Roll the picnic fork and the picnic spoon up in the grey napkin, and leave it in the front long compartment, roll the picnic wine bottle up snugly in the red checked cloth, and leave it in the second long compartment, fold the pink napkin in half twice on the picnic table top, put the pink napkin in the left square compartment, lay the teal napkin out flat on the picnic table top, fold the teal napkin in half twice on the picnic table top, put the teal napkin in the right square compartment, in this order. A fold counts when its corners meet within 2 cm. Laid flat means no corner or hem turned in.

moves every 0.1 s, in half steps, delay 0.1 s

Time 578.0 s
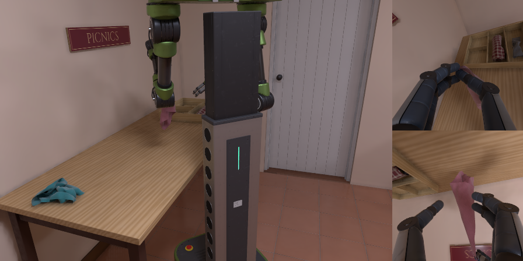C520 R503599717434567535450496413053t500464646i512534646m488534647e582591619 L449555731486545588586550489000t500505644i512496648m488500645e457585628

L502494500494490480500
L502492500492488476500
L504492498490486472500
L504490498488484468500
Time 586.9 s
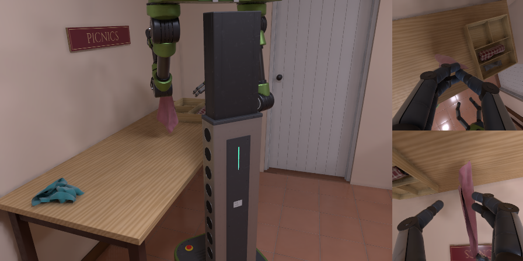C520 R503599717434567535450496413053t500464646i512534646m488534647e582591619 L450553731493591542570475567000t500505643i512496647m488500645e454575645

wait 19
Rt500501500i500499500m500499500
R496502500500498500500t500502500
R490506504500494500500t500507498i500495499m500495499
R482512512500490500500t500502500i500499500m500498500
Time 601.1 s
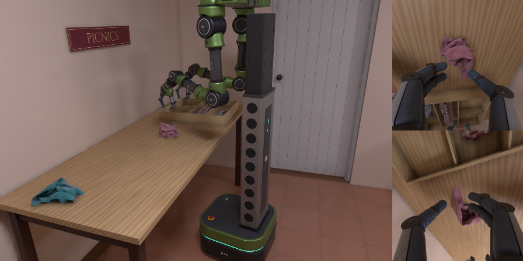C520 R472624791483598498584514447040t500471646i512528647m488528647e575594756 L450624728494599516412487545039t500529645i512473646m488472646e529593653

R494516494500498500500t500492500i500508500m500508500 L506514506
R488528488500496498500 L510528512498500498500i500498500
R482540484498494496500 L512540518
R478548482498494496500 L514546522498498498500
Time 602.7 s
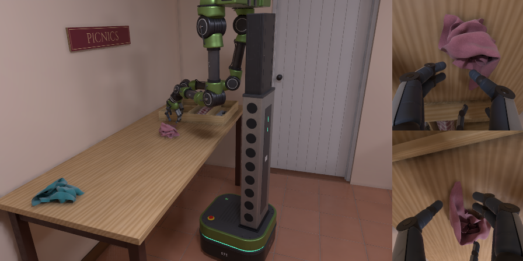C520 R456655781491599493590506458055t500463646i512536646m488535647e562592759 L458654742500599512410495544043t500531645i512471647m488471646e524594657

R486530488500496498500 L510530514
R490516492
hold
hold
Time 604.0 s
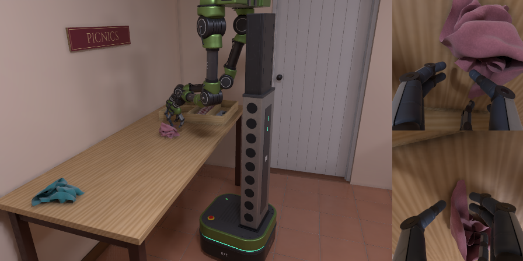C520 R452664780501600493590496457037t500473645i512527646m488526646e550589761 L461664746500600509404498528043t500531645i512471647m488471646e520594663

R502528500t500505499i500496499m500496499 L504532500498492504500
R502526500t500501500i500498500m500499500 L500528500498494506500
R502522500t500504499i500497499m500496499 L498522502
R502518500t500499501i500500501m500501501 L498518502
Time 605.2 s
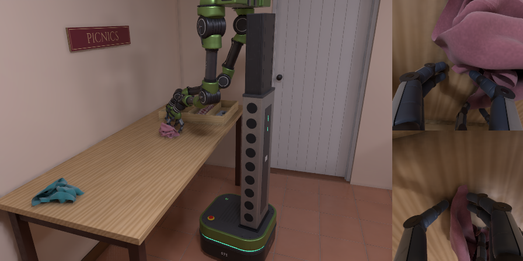C520 R452672780502600493590495457033t500474646i512524647m488525647e547589761 L459672747497600508403495522043t500531645i512471647m488471646e519593667

R500500498502500500500 L500500498t500499500i500501500m500501500
R500502498 L496500498t500494498i500505499m500504499
R498502498504498502500 L494502496t500498500i500501500m500501500
R498502498504498502500 L494500496t500493498i500505499m500505499
L496500496t500500501i500501501m500502501
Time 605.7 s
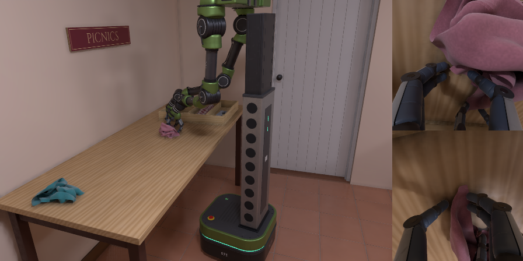C520 R451672780502600495590496457033t500474646i512524647m488525647e547589761 L458672747497600508403495522037t500527645i512473646m488473646e518593667

R502500498 Lt500497500i500503500m500503500
Lt500492498i500507499m500506499
Lt500501500i500499500m500499500
Lt500503501i500498501m500498501
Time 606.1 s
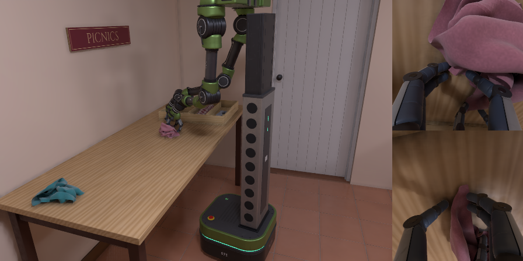C520 R451673780502600495590497457033t500474646i512524647m488525647e547589761 L458672747497600508403495522026t500521644i512478646m488477646e518593667

Li500496501m500497501
Lt500503501
L502500500
hold
R502500500 Li500498500
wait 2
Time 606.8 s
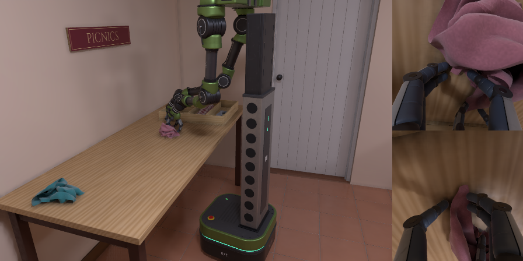C520 R451673780501600495590497457033t500474645i512524647m488525647e547589761 L458672747497600508403495522035t500527645i512475646m488475647e518593667

hold
R502502500 Li500498501
L502502500
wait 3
Rt500505500i500495500m500494500 Lt500495500i500504500m500505500
hold
Ri500495500 Lt500495500m500505500
Rt500505500i500495500m500494500 Lt500495500i500504500m500505500
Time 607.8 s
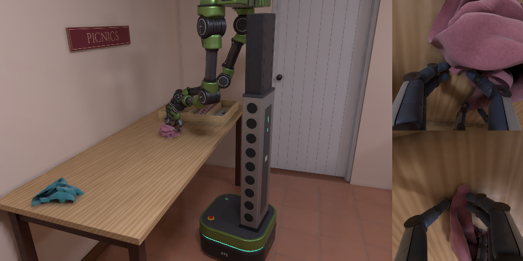C520 R451673780501600495590497457026t500478645i512521647m488520647e547589761 L458672747497600508403495522028t500523645i512477646m488478647e518593667

Rt500505500i500495500m500494500 Lt500495500i500504500m500505500
R504502498t500505500i500495500m500494500 Lt500495500m500505500
Rt500505500i500494500m500494500 Lt500495500i500504501m500505500
Rt500505500i500494500m500494500 Lt500495500m500505500
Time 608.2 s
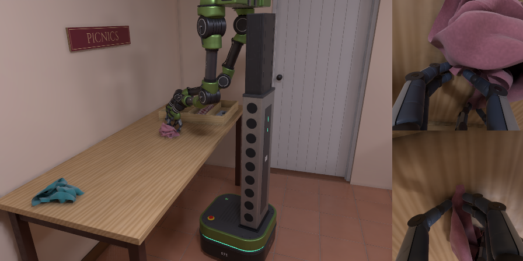C520 R451673780501600495590497457016t500482645i512516647m488514647e547589761 L458673747497600508403495522019t500517645i512480646m488484647e518593667

Rt500505500i500494500m500494500 Lt500495500i500504500m500505500
Rt500505500i500494500m500494500 L500502498t500495500i500505500m500505500
Rt500505500i500494500m500494500 Lt500495500i500505500m500505500
Rt500505500i500494500m500494500 Lt500495500i500505500m500505500
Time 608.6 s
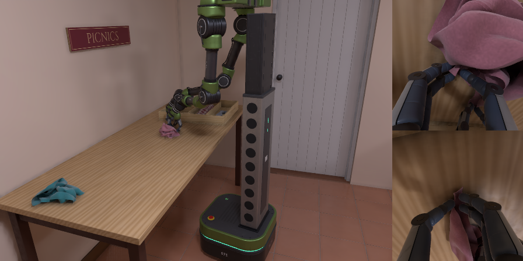C520 R452673780502600495590497457004t500487646i512510647m488508647e547589761 L458673747497600508403495522008t500512645i512483646m488489647e518593667

Rt500505500i500494500m500493500 Lt500495500i500505500m500505500
Rt500506499i500494499m500494499 Lt500495500i500505500m500505500
Rt500507499i500493499 Lt500495500i500504500m500505500
R502502500t500504498i500497498 L500502500t500495500i500504500m500506500
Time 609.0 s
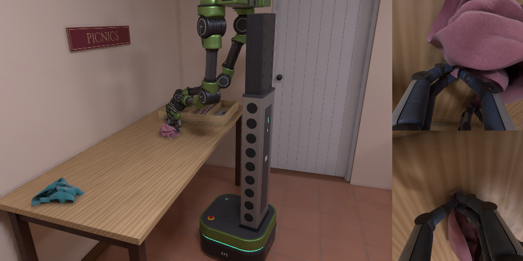C520 R452672780502600495590497457000t500490646i512505647m488504648e547589761 L458673747497600508403495522000t500506646i512489646m488494647e518593667

Rt500507497i500495498m500492497 Li500504500
Rt500510496i500493497m500490496 Li500504500m500505499
Rt500510496 Lt500497499i500505500
Ri500495498 Li500505500
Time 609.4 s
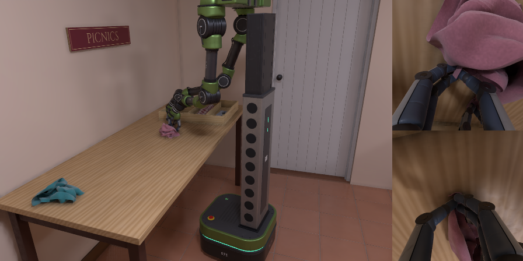C520 R452672780502600495590497457000t500492646i512501646m488503648e547589761 L458672747497600508403495522000t500505647i512491647m488496648e518593667

Li500506500
Li500506500
Li500507500
Li500507499
Rt500514493i500492496m500486494 Lt500491496i500506497m500508497
Rt500520489i500487493m500482491 Lt500484492i500511494m500513494
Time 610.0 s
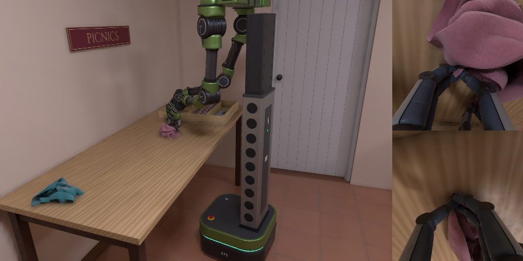C520 R452672780502600495590497457000t500492646i512501646m488503648e547589761 L458672747497600508403495522000t500506647i512494648m488497648e518593667

L500504498t500478487i500516491m500517491
R500500498 L502500498t500478488i500517492m500517491
R502496498m500483491 L502494498t500479488
R502490498 L502488498
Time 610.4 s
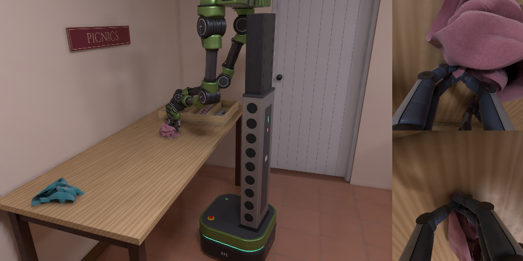C520 R452672780502600495590496457000t500494644i512500645m488502648e547589761 L458672747497600508403495522000t500503646i512494647m488500647e518593667

R502484498 L502478498
R502476498 L502470498
R502476498 L502468498
R502478498 L502474500
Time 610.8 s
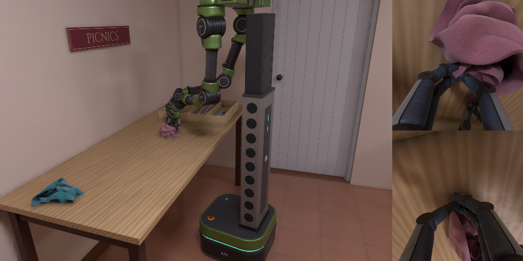C520 R452669780502600495590496457000t500495644i512500645m488502648e549589761 L458668747496600508403495522000t500503646i512494647m488500647e519593666

R500486500 L502482500
R500492500
hold
hold
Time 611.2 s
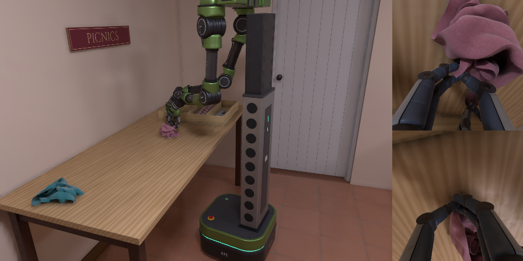C520 R452668780502600495590496457000t500495644i512500645m488502648e549589760 L458666747497600508403495522000t500503646i512494647m488500647e519593665

hold
hold
hold
hold
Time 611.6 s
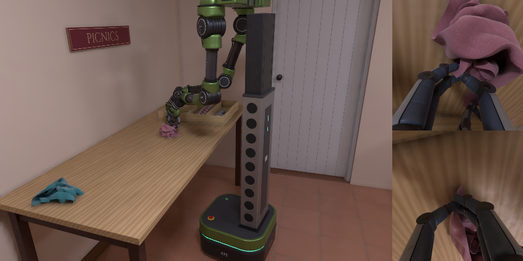C520 R452668780502600495590496457000t500495644i512500645m488502648e549589760 L458666747497600508403495522000t500503646i512494647m488500647e519593665

hold
hold
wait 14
R500500498
R500500496502502502500t500506496i500499498m500493495
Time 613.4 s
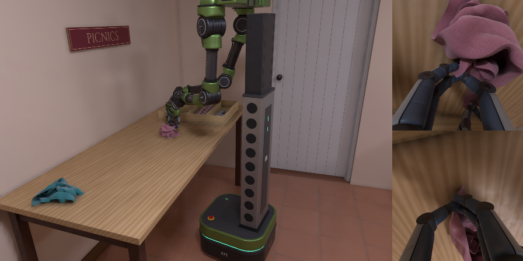C520 R452668780502600495590496457000t500495644i512500645m488502648e549589760 L458666747497600508403495522000t500503645i512494647m488500647e519593665

R500502496t500485501i500514501m500516500
R502502496t500469502i500535502m500531500
R500502496t500469502i500533502m500529500
R500500496500500502500t500477501i500526501m500522500
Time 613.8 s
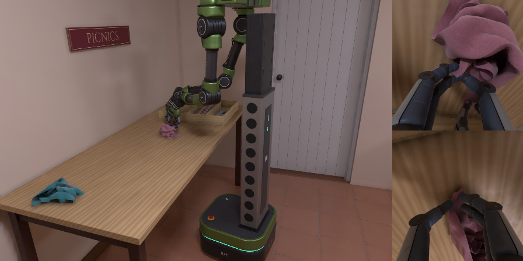C520 R451668779501600496590497456036t500472646i512525647m488525648e549589760 L458666747497600508403495522000t500503645i512494647m488500647e519593665

Rm500513499
Ri500506499
hold
hold
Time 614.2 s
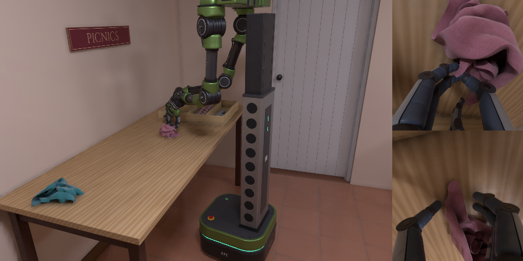C520 R451668779500600496590498457059t500461646i512537646m488537647e549589760 L458666747497600508403495522000t500503645i512494647m488500647e519593665

Ri500501500
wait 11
R502500498t500501500i500499500m500499500
R500502496502498500500t500503500i500498500m500498500
R496506494502496500500t500507499i500495500m500494500
R492508494500494500500t500503500i500498500m500498500
R490510492500492502500t500499500
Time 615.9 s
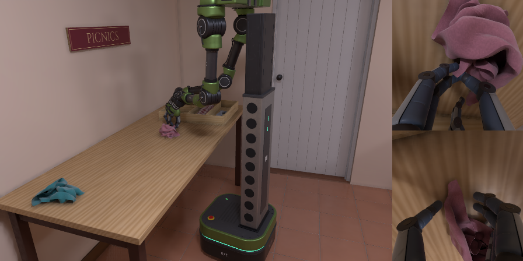C520 R451669778500600497591498458053t500465645i512535646m488535647e548589760 L458666747497600508403495522000t500502645i512494647m488500647e519593665

R492512492500492502500i500501500m500502500
R492512490500492500500
R492510492500492500500m500501500
R492508492500492500500
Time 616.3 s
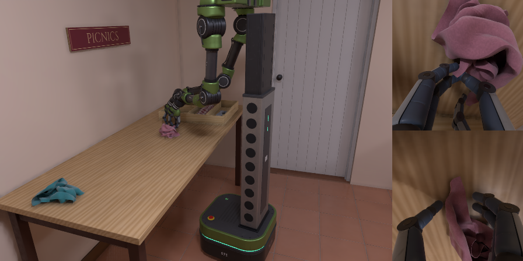C520 R449671777500600497592498462055t500463646i512535646m488535647e546588760 L458666747497600508403495522000t500502645i512494647m488500647e519593665

R494506494
hold
hold
hold
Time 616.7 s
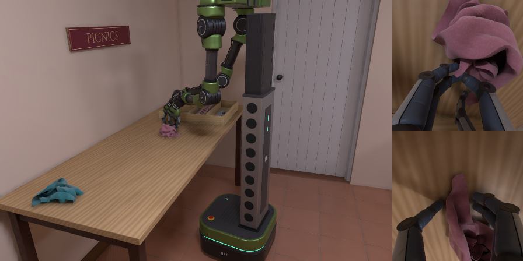C520 R448672776500600497594499465055t500463646i512535646m488536647e545588760 L458666747497600508403495522000t500502645i512494647m488500647e519593665

hold
R502500500
R502502500
R502504500
hold
R502504498
hold
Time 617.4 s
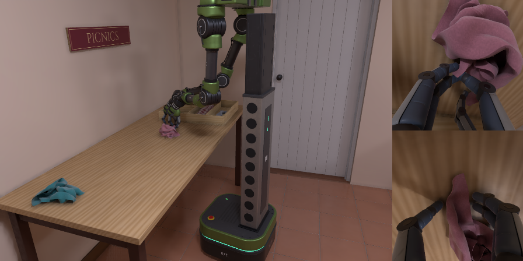C520 R447673777500600497594499465055t500464646i512535646m488536647e545588760 L458666747497600508403495522000t500502645i512494647m488500647e519593665

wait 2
Rt500505500i500495500m500495500
hold
Rm500495500
Rt500505500i500495500m500495500
